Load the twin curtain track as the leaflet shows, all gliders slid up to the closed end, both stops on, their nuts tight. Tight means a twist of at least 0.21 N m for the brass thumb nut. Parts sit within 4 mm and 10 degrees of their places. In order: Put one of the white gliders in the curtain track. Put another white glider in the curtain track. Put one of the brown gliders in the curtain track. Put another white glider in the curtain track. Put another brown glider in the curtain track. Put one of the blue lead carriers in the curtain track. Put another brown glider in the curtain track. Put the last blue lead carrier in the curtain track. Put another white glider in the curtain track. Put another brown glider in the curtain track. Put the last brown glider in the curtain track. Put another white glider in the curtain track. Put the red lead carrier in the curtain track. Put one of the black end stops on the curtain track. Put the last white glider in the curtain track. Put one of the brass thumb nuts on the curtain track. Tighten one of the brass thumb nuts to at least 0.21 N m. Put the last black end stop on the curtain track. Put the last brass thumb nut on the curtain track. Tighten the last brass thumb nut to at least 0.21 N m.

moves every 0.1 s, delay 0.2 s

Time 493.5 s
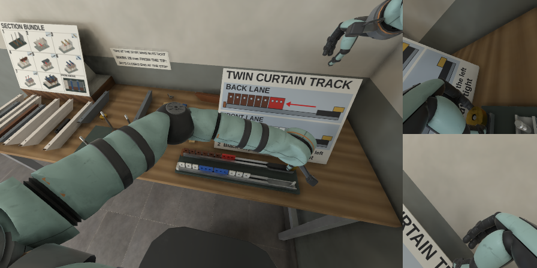C552 R584553354501598520510480598026t513520605i518558606m504559605e620528261 L576626313500600498416499445015t512480604i513442606m506463559e483564307 E512546

Lt496485498i504514497
Lt497485498
Lt499484498i501514496
Lt501485498i499514496
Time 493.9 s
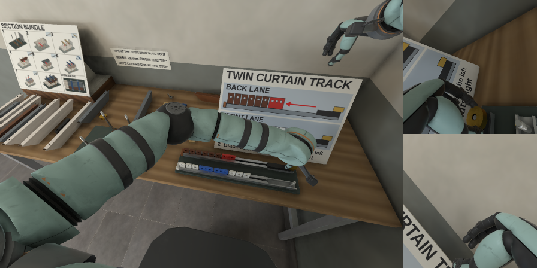C552 R584553354501598520510480598026t513520605i518558606m504559605e620528261 L576626313500600498416499445012t505478605i521445606m506463559e483564307 E512546

Lt496499500i504501500
Lt495502500i504498500
L499499499t497503500i502497500
L499499499t503506500i497494500
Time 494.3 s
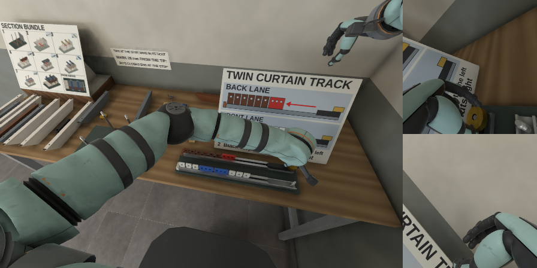C552 R585553354501598520510480598026t513520605i518558606m504559605e620528261 L576626313500600498416499445008t498476605i527447606m506463559e483564307 E512546

Lt510507500i490493500
Lt515507500i485493500
Lt514503499i488497499
Lt508497499i493503499
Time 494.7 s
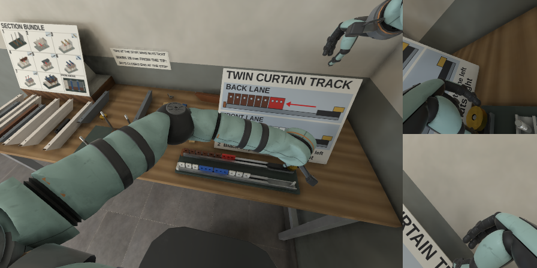C552 R585553354501598520510480598026t513520605i518558606m504559605e620528261 L576626313500600498416499445016t500480605i524442606m506463559e483564307 E512546

Lt504490498i499510498
Lt501487498i501514498
Lt498488498
Li502512498
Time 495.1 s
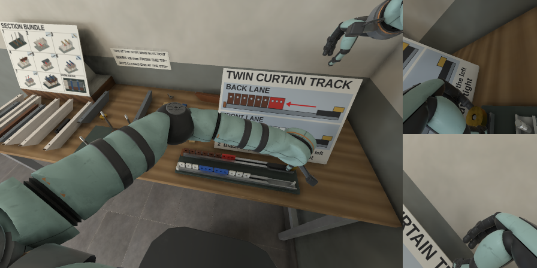C552 R585553354501598520510480598026t513520605i518558606m504559605e620528261 L576626313500600498416499445016t513481604i512441605m506463559e483564307 E512546

Lt497488498i503512497
Lt496488498i504512497
Lt496487498i505513497
Lt496486498i505513497
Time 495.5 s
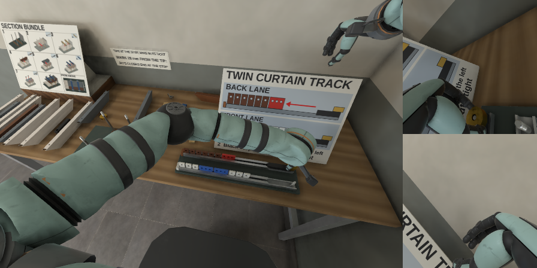C552 R584553354501598520510480598026t513520605i518558606m504559605e620528261 L576626313500600498416499445015t510480605i515443606m506463559e483564307 E512546

Lt497485498i503514497
Lt498484498i501514497
Li499514496
Lt496497500i503502500
